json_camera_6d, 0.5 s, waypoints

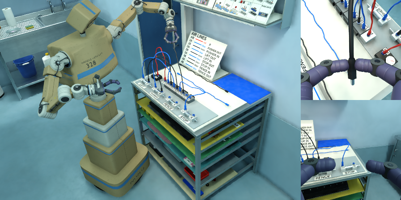R -164 -81 1495, 97 -16 20, 26 54 -80, 40, tips 0 -29 130, 0 28 130. L 170 -441 2082, 9 99 -8, -99 9 5, 5, tips 0 13 130, 0 -9 131. Base. Camera 1157, -10 -81 -58
{"right": {"position": [-0.164, -0.081, 1.495], "rotation": [-0.015, -0.827, -0.562, 0.257, 0.540, -0.801], "gripper": 0.040, "thumb": [0.000, -0.029, 0.130], "index": [0.000, 0.028, 0.130]}, "left": {"position": [0.170, -0.441, 2.082], "rotation": [-0.059, -0.072, -0.996, -0.994, 0.092, 0.052], "gripper": 0.005, "thumb": [0.000, 0.013, 0.130], "index": [0.000, -0.009, 0.131]}, "base": [0.000, 0.000, 0.000]}

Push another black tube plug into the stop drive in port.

{"right": {"position": [-0.165, -0.081, 1.495], "rotation": [-0.017, -0.826, -0.563, 0.258, 0.540, -0.801], "gripper": 0.040, "thumb": [0.000, -0.029, 0.130], "index": [0.000, 0.028, 0.130]}, "left": {"position": [0.189, -0.455, 1.981], "rotation": [-0.013, -0.453, -0.891, -0.980, 0.183, -0.079], "gripper": 0.000, "thumb": [0.000, 0.001, 0.122], "index": [0.000, 0.010, 0.118]}, "base": [0.000, 0.000, 0.000]}
